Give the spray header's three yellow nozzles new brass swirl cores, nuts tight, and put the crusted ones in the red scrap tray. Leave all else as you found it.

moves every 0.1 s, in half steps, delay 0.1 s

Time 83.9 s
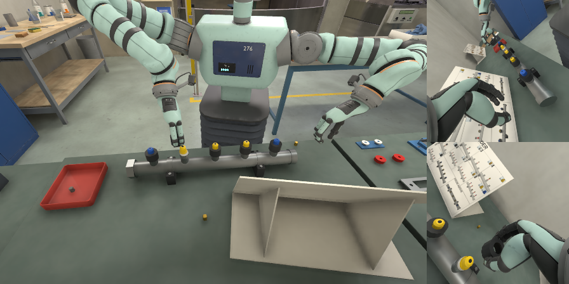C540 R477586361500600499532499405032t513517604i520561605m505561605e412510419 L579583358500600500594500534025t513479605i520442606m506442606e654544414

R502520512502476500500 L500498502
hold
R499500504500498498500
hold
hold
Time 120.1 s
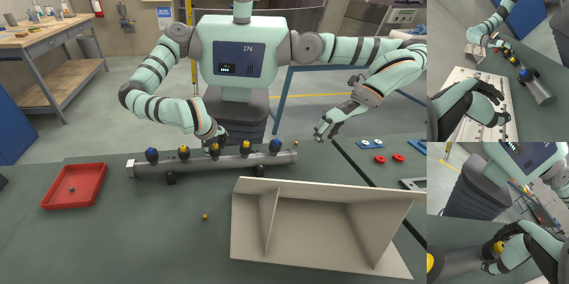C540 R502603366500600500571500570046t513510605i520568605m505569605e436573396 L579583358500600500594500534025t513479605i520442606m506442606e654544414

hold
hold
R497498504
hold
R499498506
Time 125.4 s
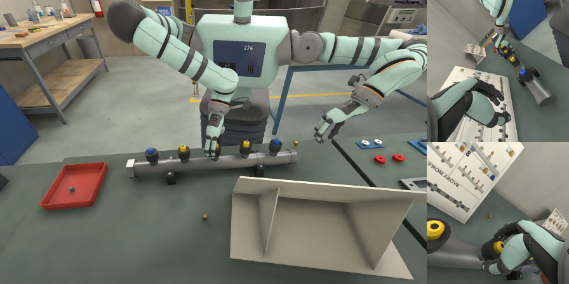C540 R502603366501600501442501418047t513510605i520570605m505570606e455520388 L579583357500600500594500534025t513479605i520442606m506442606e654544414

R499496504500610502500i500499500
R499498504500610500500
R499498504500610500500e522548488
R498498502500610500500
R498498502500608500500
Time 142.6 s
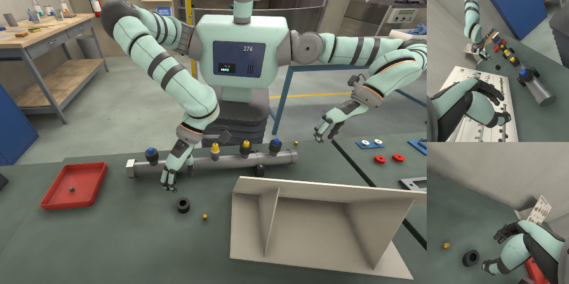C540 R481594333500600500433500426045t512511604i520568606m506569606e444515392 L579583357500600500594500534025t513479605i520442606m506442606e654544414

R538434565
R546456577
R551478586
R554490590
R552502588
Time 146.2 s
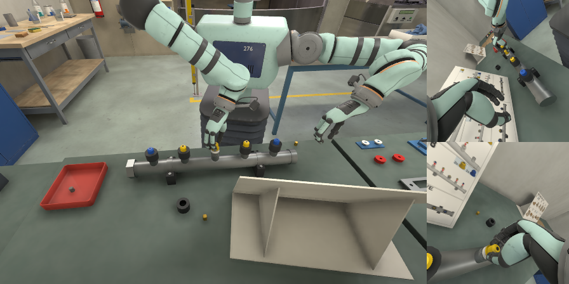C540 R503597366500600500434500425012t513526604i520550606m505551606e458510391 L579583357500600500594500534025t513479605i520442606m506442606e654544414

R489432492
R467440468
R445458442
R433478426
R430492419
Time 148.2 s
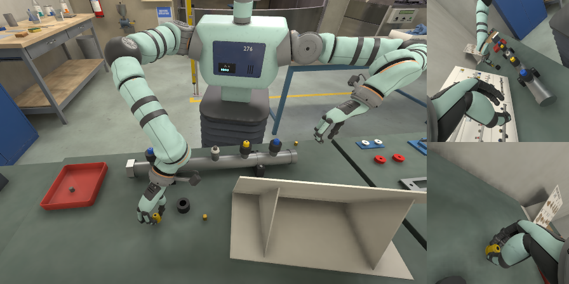C540 R463625319500600501433500426011t512526604i521549606m505551606e442540388 L579583357500600500594500534025t513479605i520442606m506442606e654544414

hold
hold
hold
Rt501507498i499497499m500496498
Rt500502500i500499500m500499500
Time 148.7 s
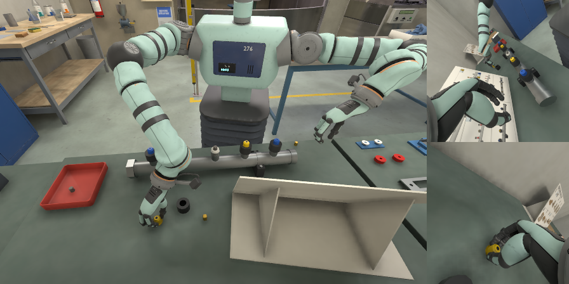C540 R463627319500600500433500426011t512526604i520549606m505551606e442541387 L579583357500600500594500534025t513479605i520442606m506442606e654544414

Rt500499500i500501500m500501500
R499496504500498500500t500499500i500502500m500501500
Rt500498500i500502500m500502500
Rt500498500i500503500m500503500
Rt500494500i500507500m500507500
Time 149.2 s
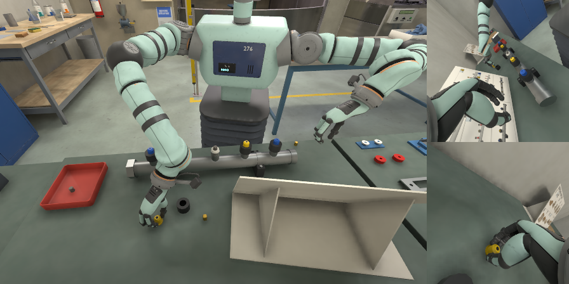C540 R463627319500600500434500425016t512524604i521551606m506553606e442541388 L579583357500600500594500534025t513479605i520442606m506442606e654544414

R498496502t501495500i500507500
R498484502t501498500m500504500
R500468502498502500500t501500500e493488503
R499440504m500500499
R497414504
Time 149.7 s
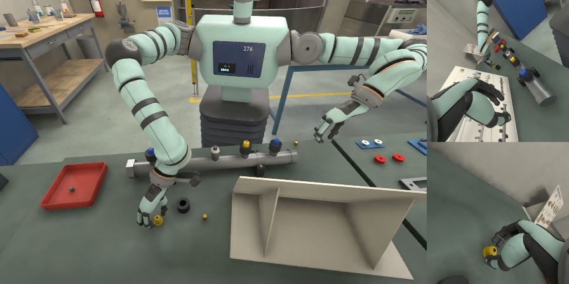C540 R463622319500600500433500426026t513520604i521559606m506559606e440536388 L579583357500600500594500534025t513479605i520442606m506442606e654544414

R501398506
R505392509
R515394521
R526402537
R541420556
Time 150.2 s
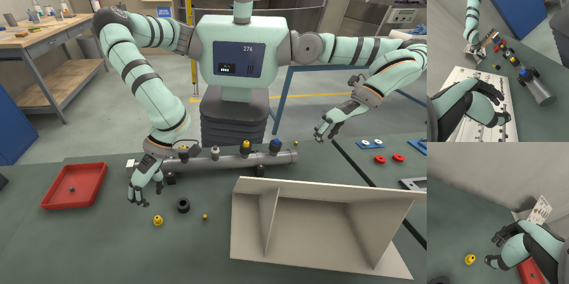C540 R465595322500600499433499426026t513520605i521559606m506559605e437517394 L579583357500600500594500534025t513479605i520442606m506442606e654544414

R555440570
R564464580
R569482585
R569494587
R569498587
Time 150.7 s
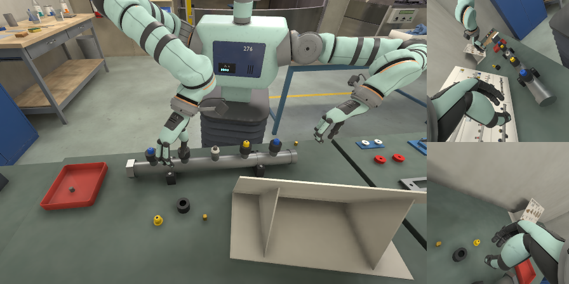C540 R482584342500600499433499426026t513520605i521559606m506559605e443506397 L579583358500600500594500534025t513479605i520442606m506442606e654544414

R571498587
R569502587
R562522579
R552544566e549526474
R530558539e534546469
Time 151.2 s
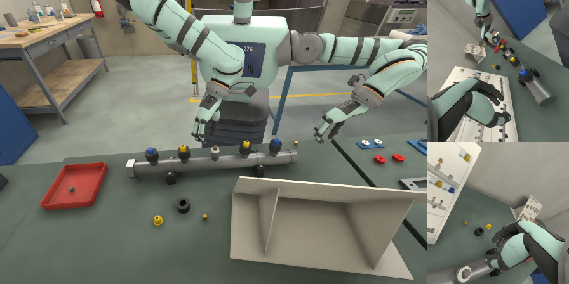C540 R500587363499600499433499426026t513520605i521559606m506559605e456505394 L579583358500600500594500534025t513479605i520442606m506442606e654544414

R510560516502500498500e520544475
R499548504e511532484
R497530504e504524488
R499512504
hold
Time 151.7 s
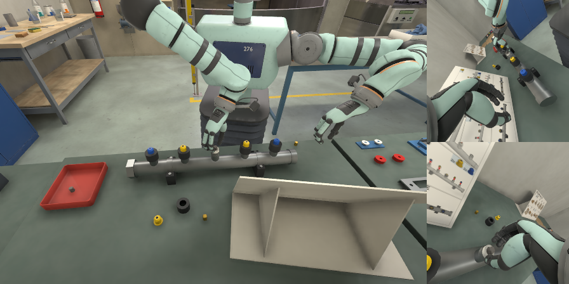C540 R503600367500600500433500426026t513520605i521559606m506559605e459513390 L579583357500600500594500534025t513479605i520442606m506442606e654544414

hold
R498498502
hold
hold
hold
R498496502
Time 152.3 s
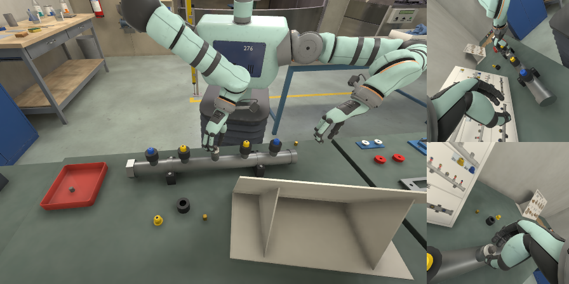C540 R502600366500600500433500426026t513520605i521559606m506559605e459513390 L579583358500600500594500534025t513479605i520442606m506442606e654544414

hold
R498498502
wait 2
Rt500505500i499493499m500495500 L524498500500494500500
R500496500 L553502499500488500500
Rt500505500 L579504499500486500500e515484555
R500496502500498500500t500504500i500495500m500495500e504500501 L596506496500486500500e517518556
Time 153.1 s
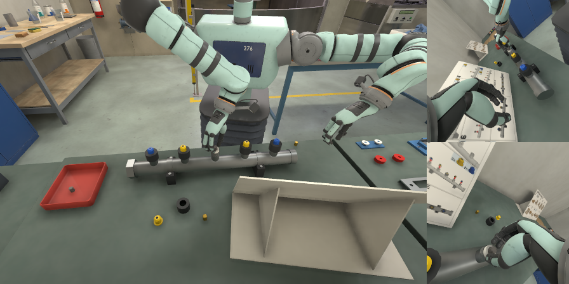C540 R503600366500600500433500426016t513524605i520553605m506555605e459513390 L590584356499600500591501541025t513479605i520442606m506442606e656541422

Rt500504500m500495500e498502500 L604506495500486498500e516542551
Rt500504500i500496500m500495500 L606506496500486498500e511546542
Rt500505500i500495500m500495500 L607506494500486498500e508532538
R497498504500498500500t500505500i500495500m500495500 L605508493500486498500e504528527
R497498504t499500500i500495500m499500500 L603508493500486498500e501522516
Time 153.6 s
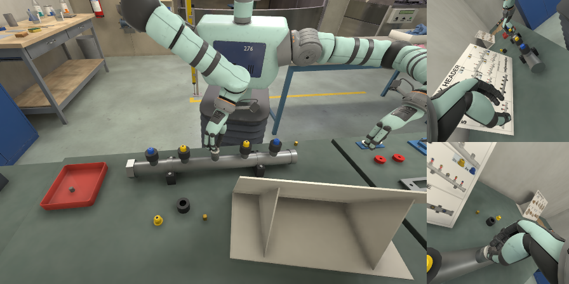C540 R503600366500600500434500425007t513529605i520547606m506549606e458513390 L619586354499600500585501552025t513479605i520442606m506442606e659552434

Rt500504498i500499499m500498499 L589508491500486498500
Rt501509497i499498499m500497498 L519508485501486496500
Ri499499499 L442504480501486496500
R496496501500498500500i499497499m500496498 L401500483500486498500
R496494501m499495498 L391498488498486500500
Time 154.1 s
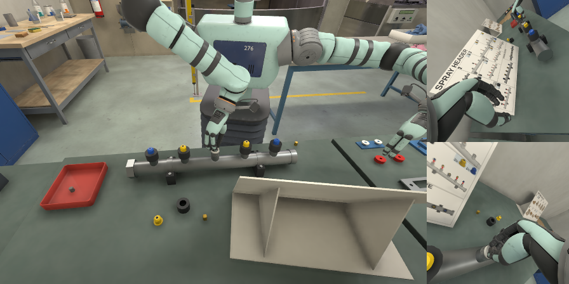C540 R503600366500600500435500424005t513530604i520547605m506549605e458513390 L619589350500600501577499563025t513479605i520442606m506442606e659549432

R498484502498502500500t500507498 L388498489498488502500
R499468504 L390498492498488502500
R493440503 L392498492498486502500
R480422501 L394496492500486502500
R448436495502498500500 L390494492500486502500
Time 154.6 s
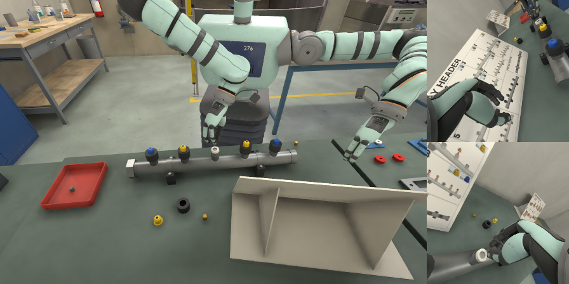C540 R501589366500600499434500425005t513530604i520547605m505549605e454505394 L590590347501600501569499573025t513479605i520442606m506442606e655540417

R418462490502496500500t500509497i499496498 L386496489498486502500
R401482485500496500500t500510497m500494498 L387496487498486502500
R395494484i499496498m500494497 L386496489498486502500
R395498486500498500500 L388496491498488502500e426554408
R397498487500496500500 L392496492498488502500
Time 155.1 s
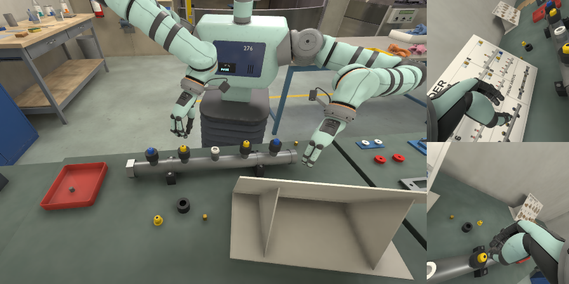C540 R475584362500600500437501423004t513530604i520546605m505548605e431502406 L560590343500600501559499581025t513479605i520442606m506442606e640557392

R397496487 L394496492498486500500
R397496487500498502500 L392496490498486500500
R397498487500498502500 L392498490498486502500
R397498485500498502500 L394498492500486502500
R397496485498496500500 L394498492500488500500
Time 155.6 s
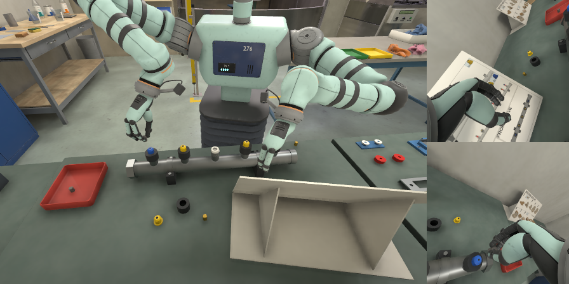C540 R447584357500600501439501421004t513530604i520546605m505548605e412506422 L530590340500600500547500588025t513479605i520442606m506442606e614562372

R397496485 L394498490498488500500
R397498487500498502500 L394500488498486502500
R399498485500498502500 L397502485500486502500
R401500483 L405512474500486502500
R403508486498498502500 L417526464500486502500
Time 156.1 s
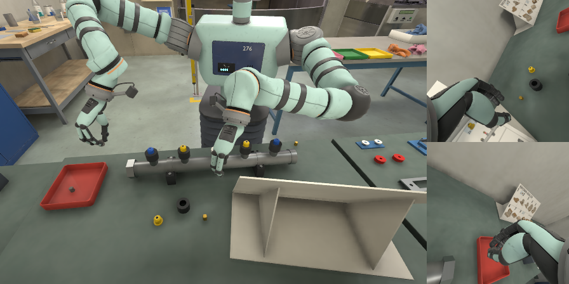C540 R418585353501600501441501419004t513530604i520546605m505548605e402512435 L501592335501600501536499593025t513479605i520442606m506442606e583560365

R409526487498496502500 L452550449498486502500
R419544488500496502500 L487570443498486502500
R439566490 L506584454499488504500
R459582493498498500500 L511588471500488502500
R478592498498496500500 L509572485498486502500
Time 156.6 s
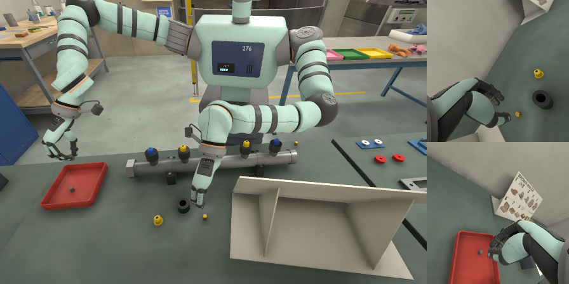C540 R397600349500600501443501418004t513530604i520546605m505548605e399520434 L495611323501600501524499597025t513479605i520442606m506442606e572569368

R492596501e505540458 L505550495498486502500
R500590502498496500500 L504524501
R506578503 L506506503
R508556501500498500500
R506532501500498502500
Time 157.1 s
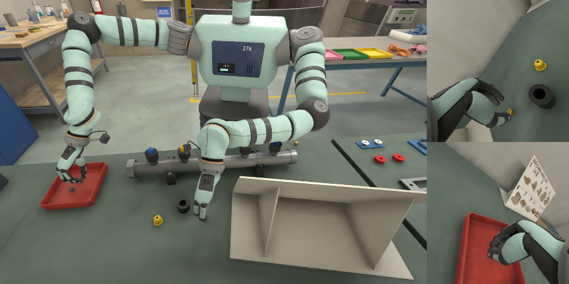C540 R396623349500600501446501416004t513530604i520546605m505548605e400531426 L495618322500600500518500598025t513479605i520442606m506442606e571572370

R506512501
hold
hold
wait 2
L504496501
R506494501 L504496499
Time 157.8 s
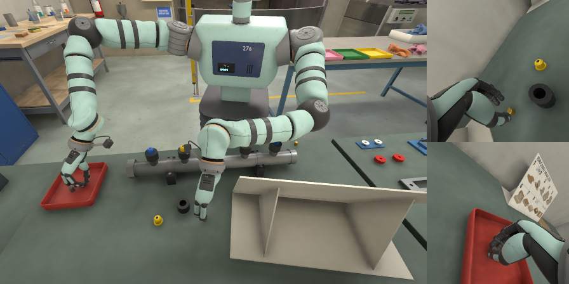C540 R396625349500600500446500416004t513530604i520546605m505548605e400532425 L495618322500600500518500598025t513479605i520442606m506442606e571572370

hold
hold
L504516499
L505534497
L504534499
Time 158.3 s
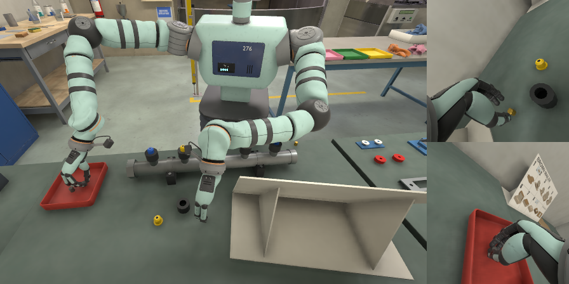C540 R396625349500600500446500416004t513530604i520546605m505548605e400532425 L496621321500600500518500598025t513479605i520442606m506442606e571574370

L504524501
L504512501
hold
Rt499510496
hold
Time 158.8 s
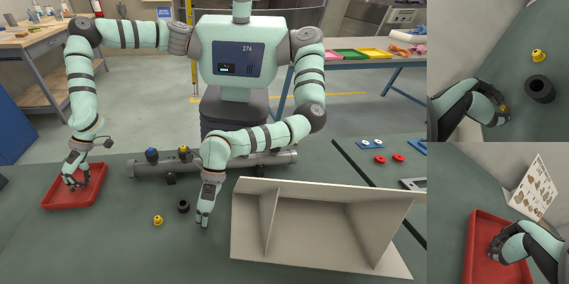C540 R396625349500600500446500416004t513530604i520546605m505548605e400532425 L496626321500600500518500598025t513479605i520442606m506442606e571576371

Lt500495500i500505500m500504500
Lt500493500i500508500m500506500
L502496502500498500500i500508499
Lt500493499i500508499m500506499
Lt500494499i500507499m500506499
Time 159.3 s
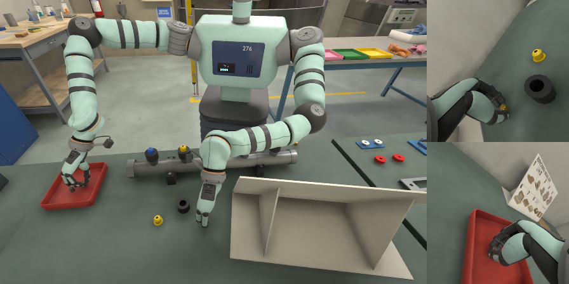C540 R396625349500600500446500416004t512530604i520546605m505549605e400532425 L496626321500600500517500599012t513473605i520449606m506447606e570576371

Lt500494500m500506500
L504496503500498500500t501500500i499500500m500505500
Lm500505500
L502498502t501494498i499504499m500501499
Lt500489497i499507498m500501499
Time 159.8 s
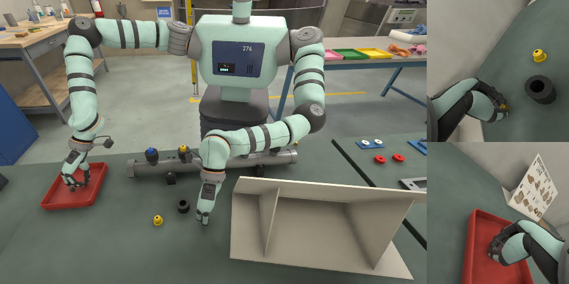C540 R396625349500600500446500416004t512530604i520546605m505549605e400532425 L496626321500600500516500599007t513473605i520451606m506454606e570576371

L502496502500498500500
Lm499502499
L502494502m499503498
L502478502500502502500t502491497
L504458503500504502500
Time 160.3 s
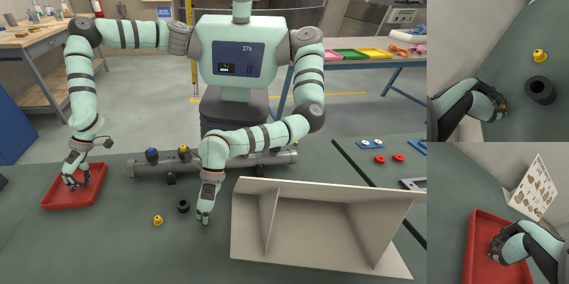C540 R396625349500600500446500416004t512530604i520546605m505549605e400532425 L496625321500600500515500599004t511470605i521452606m505454605e570575371

L504430501500504500500i498507498
L502408502
L503398507t503491497i498508497e501452482
L504396515t503490497i497509497m500503499
L505400529
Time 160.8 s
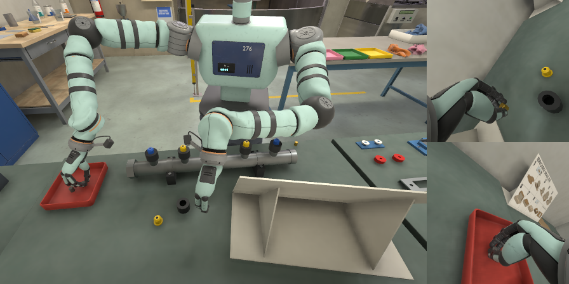C540 R396625349500600500446500416004t512530604i520546605m505549605e400532425 L496604322500600500517500598003t511469604i521452606m505454604e572565367

L508408546t503489497
L513428569
L516448588
L516470598
L515486602
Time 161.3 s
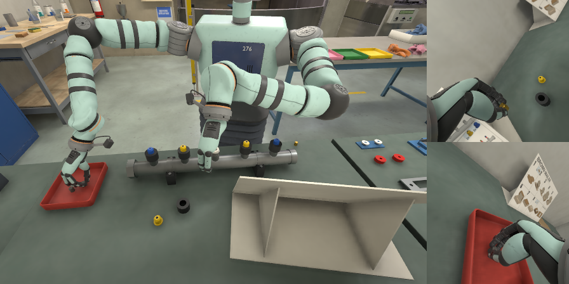C540 R396625349500600500446500416004t512530604i520546605m505549605e400532425 L499585339499600499518501598003t512469605i520451606m505455604e577558365

L517496602
L518504600
Rt501510498m500493497 L514526586
L509546564
L506548536
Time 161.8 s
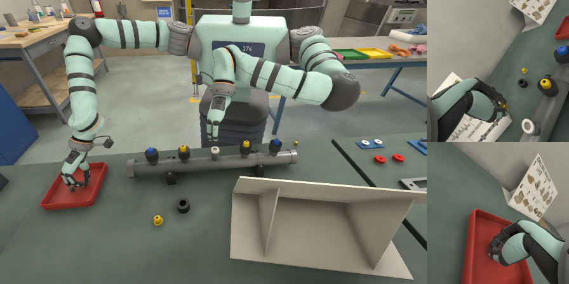C540 R396625349500600500446500416004t513530604i520546605m505549605e400532425 L502588364500600499517501598003t512469605i520451606m505455604e577553364

L504538513
L503520505
hold
hold
hold
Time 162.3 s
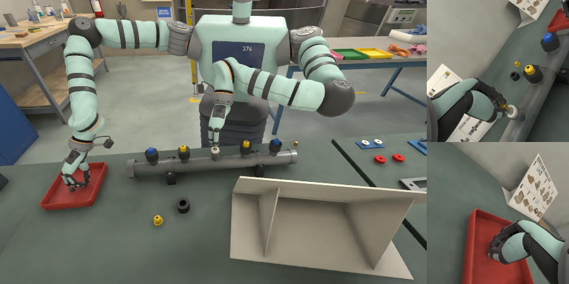C540 R396625349500600500446500416004t513530605i520546605m505549605e400532425 L503595366500600500517500598003t512469605i520451606m505455604e577556364

hold
Lt501490496i498510496m500501499
hold
hold
L504506503
L506514501
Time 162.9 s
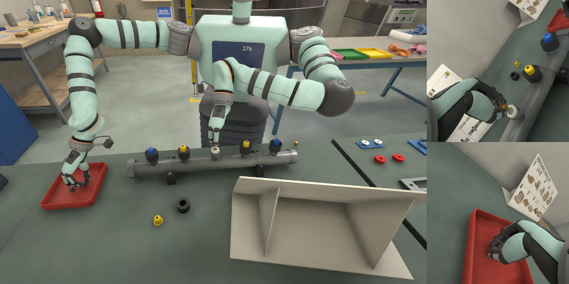C540 R396625349500600500446500416004t513530605i520546605m505549605e400532425 L503595366500600500517500598003t510469604i521452606m505454604e577557365

L504514501e503526505
L504510503
L504508503t504490497
L502506502
L502504502
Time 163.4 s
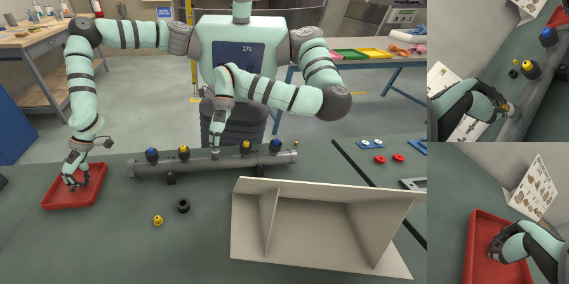C540 R396625349500600500446500416004t513530605i520546605m505549605e400532425 L503599366500600500517500598003t511469604i521452606m505454604e578561365

hold
hold
hold
L502498502
L502500502
hold
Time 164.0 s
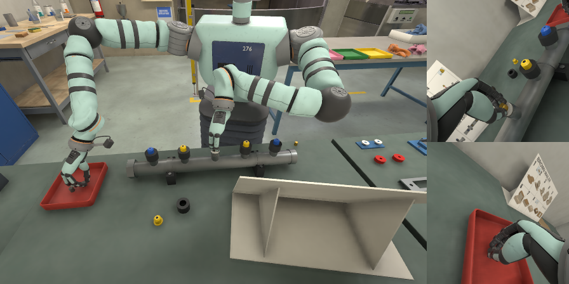C540 R396625349500600500446500416004t513530605i520546605m505549605e400532425 L503600366500600500517500598003t511469604i521452606m505454604e578562365

hold
R504496503500498500500t500505498i499498499m500496498 Lt502495499i499505498m500501500
Rt500501500i500499500m500499500 Lt499500500i500501500m500501500
R502496502t500499500i500501500m500501500 Lt500501500i500499500m500499500
Rt500499500i500502500m500502500 L502498502500502500500t500501500i500498500m500498500
R502496502500498500500t500498500i500503500m500503500 Lt501502500i500497500m500497500
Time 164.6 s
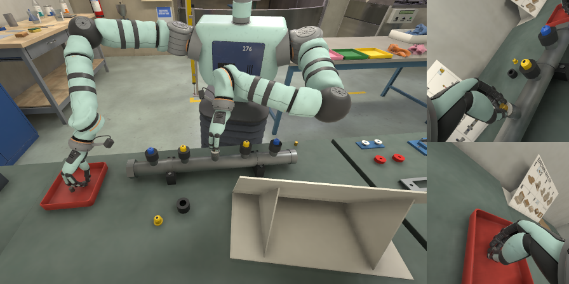C540 R397625349500600500447500415007t513529605i520547605m505550606e400532425 L503600366500600500518500598006t510471605i521452606m505454604e578562365

Rt500497500i500503500m500503500 Lt501502500i500496500m500496500
R502496500t500492499i500509500m500508499 L504498501t501509499i500489499m500490500
R502494500t500490499i500511500m500509499 L504496501500502500500t501507500i499488500
R504484503m500507500 L502484502500508500500t501505500i499491500m500494501
R504470503500502500500t500496500 L504468503500514500500t501502500i499498500
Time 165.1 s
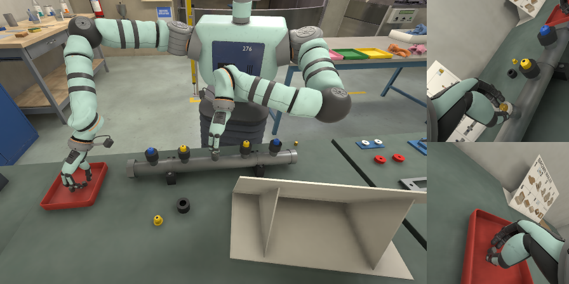C540 R396624349500600500448500415024t513521604i520557605m505558605e400531426 L503600366500600500520500598023t511478604i521441605m505444604e579562365

R510446500 L508440501500518500500i500502500m501499501
R521426493 L520422501500520500500
R541420485 L555434501500522502500e563482500
R563428474 L590460497500520500500i500501500e600510511
R583446465 L609480494500520500500e618526524
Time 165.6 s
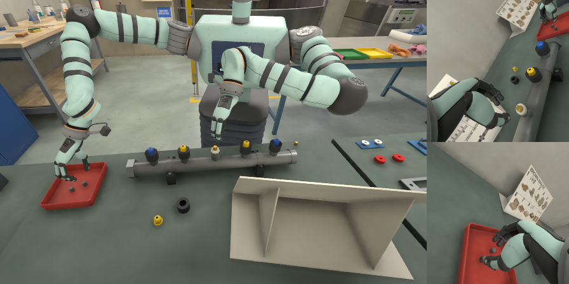C540 R403608347500600500447500415029t513518605i520560605m505560605e401522427 L511585366500600500537500593024t512479604i520442605m506442605e593556365

R591466463 L613492493500520500500e625534539
R594480459 L612498495500520498500e627534554
R594490459 L610498496500520498500
R594496461 L612498497500520498500
R594496461e560500435 L612498495500520498500e617514599
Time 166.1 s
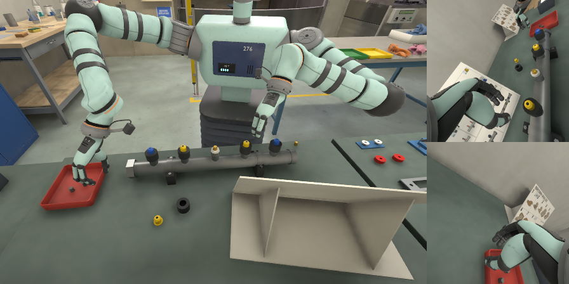C540 R427602335500600501447501415029t513518605i520560605m505560605e412520412 L541583364499600500554500584024t512479604i520442605m506442605e628563381

R596498461 L612498495500520498500e605510609
R596502459 L612498497500520498500e593502613
R592514461 L612498497500520498500e576500614
R585528464498500500500 L610498494500520498500e555508607
R570546469 L609498494500520498500e537520593
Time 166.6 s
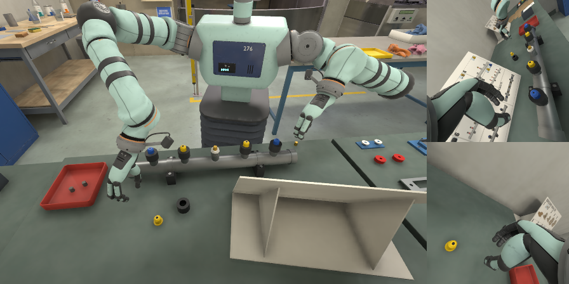C540 R453605324500600501447501415029t513518605i520560605m505560605e430524396 L571583362500600500570501571024t512479604i520442605m506442605e651565412

R552560478 L610498494500520498500e523524579
R526556490 L606498496502520498500e512526561
R507540497 L598498496502520498500
R498520502 L575498498500520498500
L551498500500518498500
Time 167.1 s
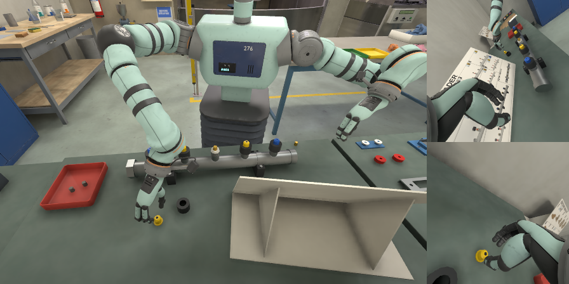C540 R463618319500600500447500415029t513518605i520560605m505560605e438533390 L599583360499600499583501556024t512479604i520442605m506442605e655571428

L524498502502512498500
hold
L500498502500500498500
hold
hold
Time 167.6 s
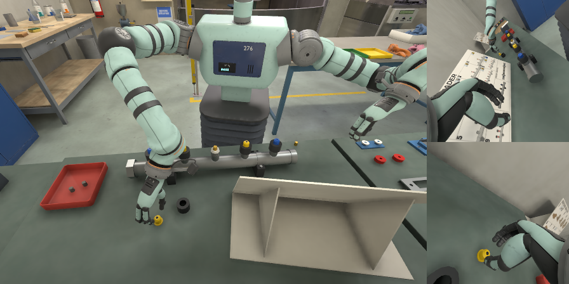C540 R463618319500600500447500415029t513518605i520560605m505560605e437533390 L604583360500600500587500550024t512479604i520442605m506442605e655570428

hold
R497498504 L495498503
R495498503
R495498503 L495496503
hold
hold
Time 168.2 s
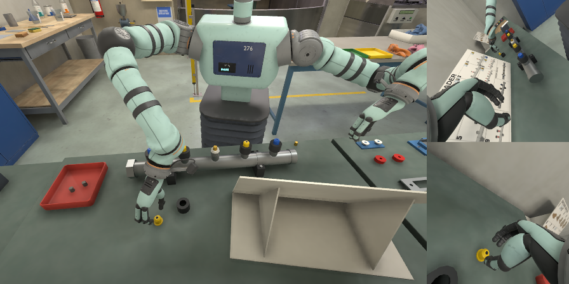C540 R462618319500600500447500415029t513518605i520560605m505560605e437533390 L604583360500600500587500550024t512479604i520442605m506442605e655570428

hold
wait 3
R499516504
R499534504
R500534502
R498526502
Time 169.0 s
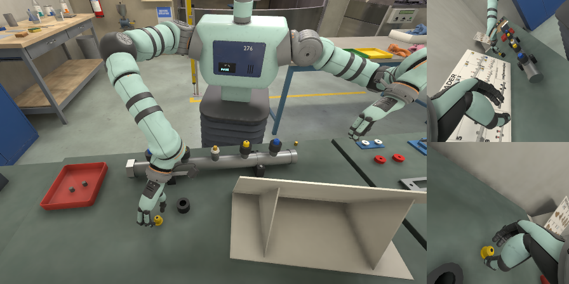C540 R463624319500600500447500415029t513518605i520560605m505560605e438537389 L604583360500600500587500550024t512479604i520442605m506442605e655570428

R499514504
hold
hold
R498496502
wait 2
Rt500506500i500496501m500494500
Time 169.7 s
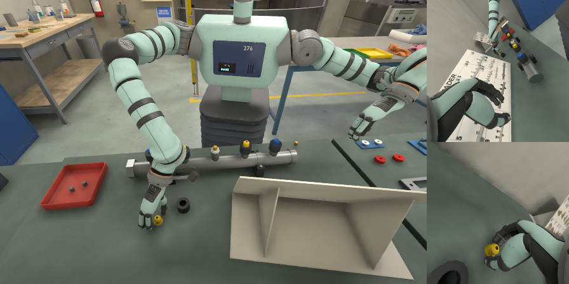C540 R463626320500600500447500415029t513518605i520560605m505560605e438539389 L604583360500600500587500550024t512479604i520442605m506442605e655570428

Rt500511500i500490501m500489500
Rt500507500i500493500m500494500
R500496502500498500500t500506499i500498499m500498499
Rt501509497i499497498m500496498
hold
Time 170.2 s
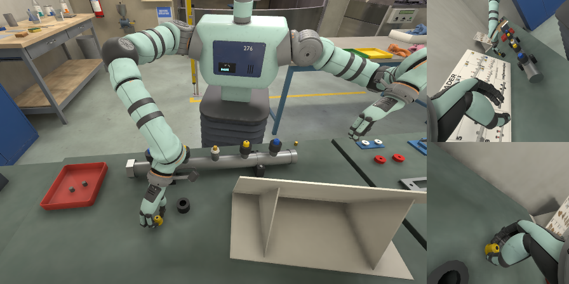C540 R463626320500600500448500415014t513527604i520554605m505553605e438539389 L604583360500600500587500550024t512479604i520442605m506442605e655570428

hold
R498496502500498500500t500506499
Rt500504499m500497499
hold
hold
